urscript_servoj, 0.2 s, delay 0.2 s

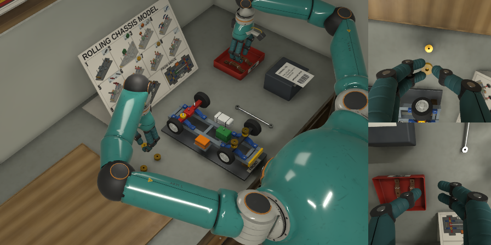R joints 109 78 -71 87 101 -98 -60, 546 -329 141, -1 0 -100, -8 100 0, 27, tips 0 -23 145, 12 21 147, -12 22 147. L joints 117 64 -78 96 -77 92 64, 523 170 122, 0 0 -100, 100 10 0, 9, tips 0 12 145, 12 -15 146, -12 -13 146. Torso joints 408. Base. Camera -257 808 1315, 46 -49 -74, -73 -68 -1
servoj([1.9085, 1.3695, -1.2376, 1.5149, 1.7674, -1.7082, -1.0489]) # right
rq_move(200) # right
set_thumb([0.000, -0.023, 0.145]) # right
set_index([0.012, 0.021, 0.147]) # right
set_middle([-0.012, 0.022, 0.147]) # right
servoj([2.0416, 1.1201, -1.3584, 1.6778, -1.3374, 1.6001, 1.1116]) # left
rq_move(236) # left
set_thumb([0.000, 0.012, 0.145]) # left
set_index([0.012, -0.015, 0.146]) # left
set_middle([-0.012, -0.013, 0.146]) # left
set_torso([0.408])
set_base([0.000, 0.000, 0.0000])

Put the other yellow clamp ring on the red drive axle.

servoj([1.9114, 1.3711, -1.2359, 1.5155, 1.7679, -1.7094, -1.0486]) # right
set_thumb([0.000, -0.022, 0.145]) # right
set_index([0.012, 0.022, 0.147]) # right
set_middle([-0.012, 0.022, 0.146]) # right
servoj([2.1184, 0.9201, -1.3494, 1.5524, -1.3140, 1.6394, 1.3104]) # left
rq_move(255) # left
set_thumb([0.000, 0.003, 0.140]) # left
set_index([0.012, -0.007, 0.143]) # left
set_middle([-0.012, -0.008, 0.143]) # left
set_base([0.000, 0.000, 0.0003])
